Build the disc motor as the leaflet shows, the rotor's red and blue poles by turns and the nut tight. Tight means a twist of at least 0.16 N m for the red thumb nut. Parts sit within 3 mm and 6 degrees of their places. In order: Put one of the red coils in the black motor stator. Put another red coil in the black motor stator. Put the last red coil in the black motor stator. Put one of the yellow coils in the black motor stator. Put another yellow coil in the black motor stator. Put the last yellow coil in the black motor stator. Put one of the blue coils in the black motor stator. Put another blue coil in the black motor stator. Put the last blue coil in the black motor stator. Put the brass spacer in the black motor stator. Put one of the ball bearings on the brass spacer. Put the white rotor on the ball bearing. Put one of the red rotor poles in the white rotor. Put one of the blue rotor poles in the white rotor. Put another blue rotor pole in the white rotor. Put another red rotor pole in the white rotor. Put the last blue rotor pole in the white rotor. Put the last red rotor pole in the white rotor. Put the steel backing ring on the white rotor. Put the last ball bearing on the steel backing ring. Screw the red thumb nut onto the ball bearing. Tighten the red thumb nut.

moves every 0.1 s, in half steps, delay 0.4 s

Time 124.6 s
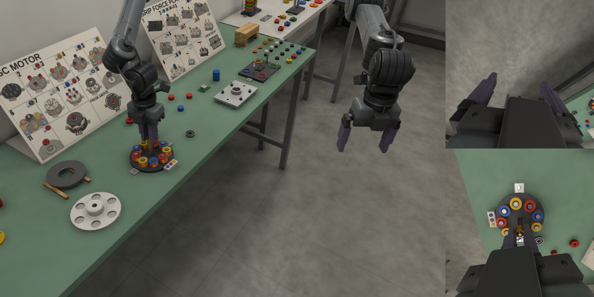C541 R450678463501600498408502539019e441584535 L590640417499600500400499499094e602585507

R500524502
R500524502
R502520502
R502516502
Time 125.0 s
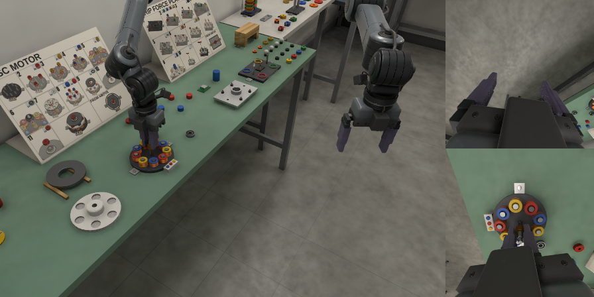C541 R450684463501600498408501539019e443584534 L590640417499600500400499499094e602585507

R500514502
R502512502
R502508500
R502506500
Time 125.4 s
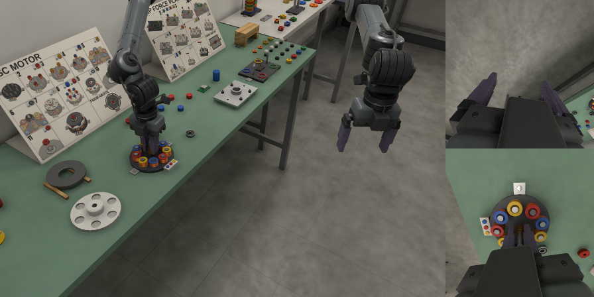C541 R450689463501600498408502539019e444584532 L590640417499600499400499499094e602585507

hold
hold
R502504502
R502502502500500500514
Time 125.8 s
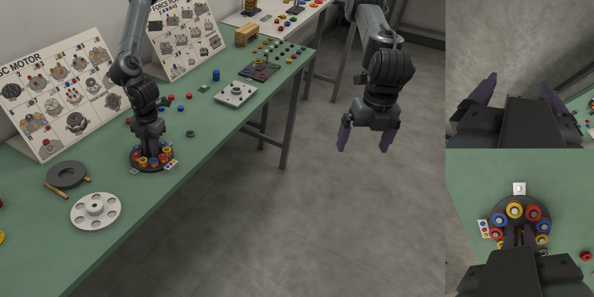C541 R449690463501600498408502539019e444585532 L590640417499600500400499499094e602585507

R502502500500500500509
hold
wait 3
R500498500
R500490500
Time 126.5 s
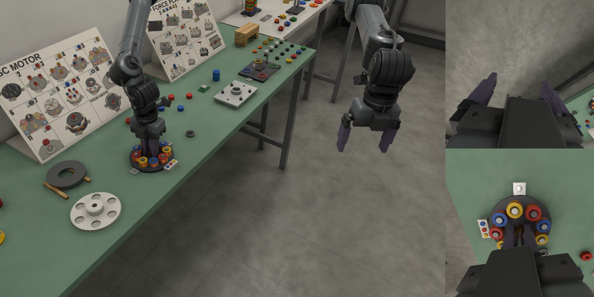C541 R450690463501600498408501539032e444585532 L590640417499600500400499499094e602585507

R500480500
R498466500
R496456500
R498452498
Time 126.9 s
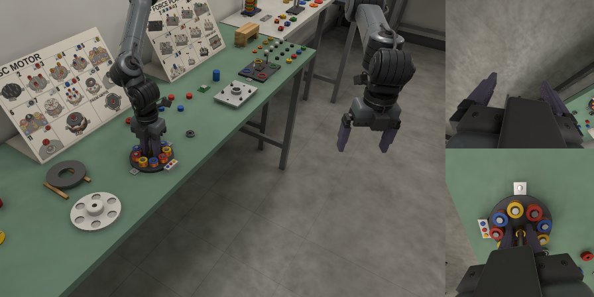C541 R450690463501600498408502539028e444585532 L590640417499600500400499499094e602585507

R500452498
R500456498
R500464500
R500474502
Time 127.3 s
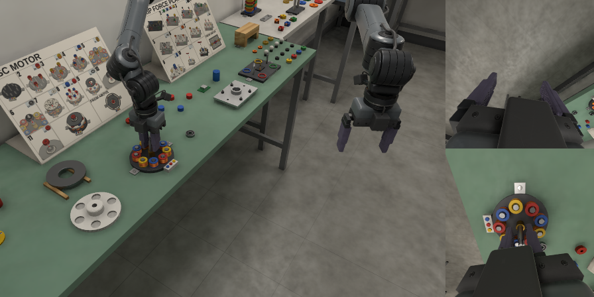C541 R449682463501600498408501539028e442584535 L590640417499600500400499499094e602585507

R500484502
R500492500
hold
hold
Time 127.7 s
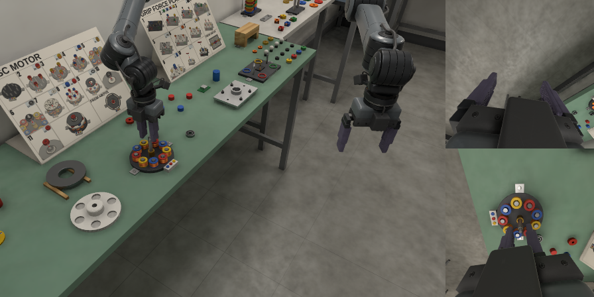C541 R450673463501600498408501539028e441583536 L590640417499600500400499499094e602585507

hold
R501500516
R498500534500500500518
R495504548
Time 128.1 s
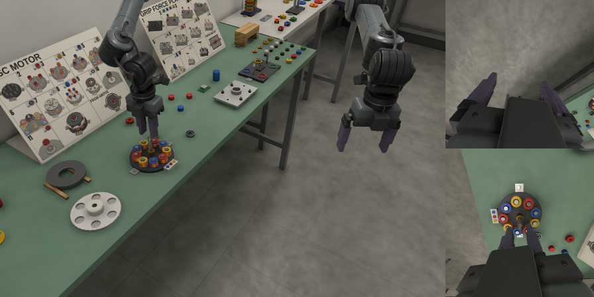C541 R449671463501600498408501539028e440583536 L590640417499600500400499499094e602585507

R493506557
R492516563
R492528567
R492538565
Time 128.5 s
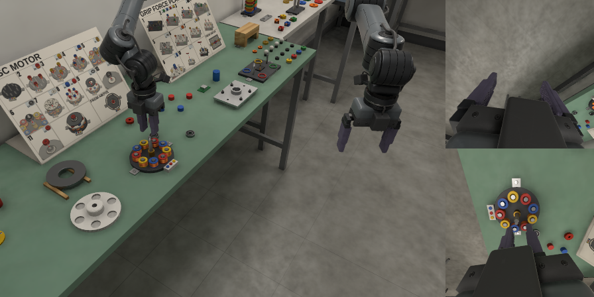C541 R449671470501600498408501539028e439583542 L590640417499600500400499499094e602585507

R489542555
R494542536
R497540520
R501534510
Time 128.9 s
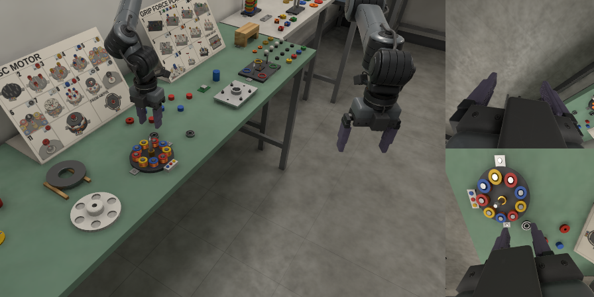C541 R447677484501600498408501539046e436581555 L590640417499600500400499499094e602585507

R500524504
R500512500
hold
R500500500
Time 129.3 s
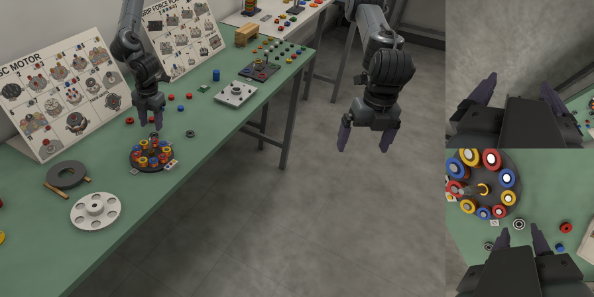C541 R447686489501600498408501538046e436581558 L591640417499600500400499499094e602585507

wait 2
R502504500
R504510498
R506518498
R506522500
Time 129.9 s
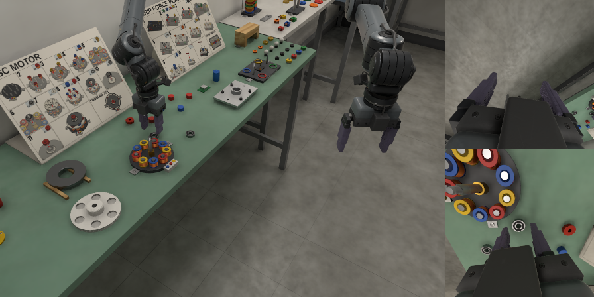C541 R447687490501600498408501539046e437581557 L590640417499600500400499499094e602585507

R502520502
R500518500
R500514498
R502508498
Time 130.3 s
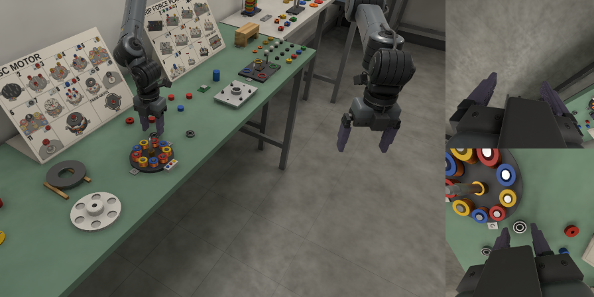C541 R448690489501600498408501539046e438583556 L590640417499600500400499499094e602585507

hold
hold
R500500500500500500480
hold
